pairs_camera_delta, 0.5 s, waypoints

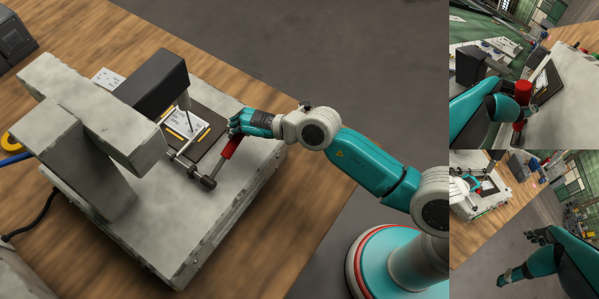R 289 -207 481, 8 49 87, -78 -50 36, 63, tips 10 -8 81, 14 69 82, 3 70 83, -8 70 80, -19 69 68. L 28 -37 668, -43 33 84, 82 54 21, 10, tips 10 -20 83, 14 -40 83, 3 -40 83, -8 -40 80, -18 -42 72. Camera 715, -8 -49 -87

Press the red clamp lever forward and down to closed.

R: position x=+0 y=+0 z=+0 | L: position x=+4 y=+4 z=+13 rotation rx=-7.6 ry=+0.1 rz=+1.9 grip=-3 thumb thumb_x=+0 thumb_y=-2 thumb_z=+0 index index_x=+0 index_y=+0 index_z=+0 ring ring_x=+0 ring_y=+6 ring_z=-2 little little_x=+1 little_y=+2 little_z=-1
